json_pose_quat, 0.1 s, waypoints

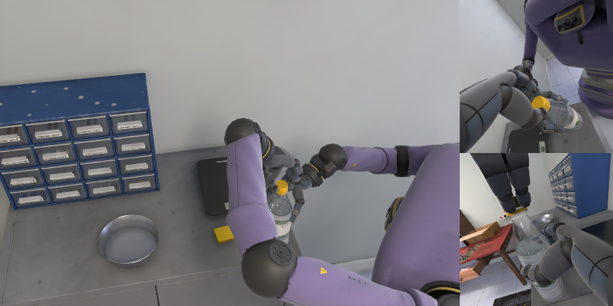R 467 66 112, -28 82 -49, 94 34 3, 50, tips 21 13 105, 26 79 106, 7 79 106. L 477 69 217, -1 0 -100, 43 90 -1, 22, tips 19 -21 105, 26 -59 106, 7 -58 106. Camera 179 756 997, 40 -62 -68, -83 -55 2
{"right": {"position": [0.467, 0.066, 0.112], "rotation": [0.404, -0.492, -0.711, -0.298], "gripper": 0.050, "thumb": [0.021, 0.013, 0.105], "index": [0.026, 0.079, 0.106], "middle": [0.007, 0.079, 0.106]}, "left": {"position": [0.477, 0.069, 0.217], "rotation": [0.007, -0.222, -0.975, 0.002], "gripper": 0.022, "thumb": [0.019, -0.021, 0.105], "index": [0.026, -0.059, 0.106], "middle": [0.007, -0.058, 0.106]}}

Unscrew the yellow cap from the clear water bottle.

{"right": {"position": [0.466, 0.066, 0.109], "rotation": [0.406, -0.493, -0.711, -0.294], "gripper": 0.035, "thumb": [0.022, 0.058, 0.085], "index": [0.026, 0.039, 0.093], "middle": [0.008, 0.053, 0.101]}, "left": {"position": [0.474, 0.069, 0.218], "rotation": [0.005, -0.142, -0.990, 0.001], "gripper": 0.006, "thumb": [0.027, -0.063, 0.081], "index": [0.026, -0.025, 0.086], "middle": [0.007, -0.039, 0.098]}}
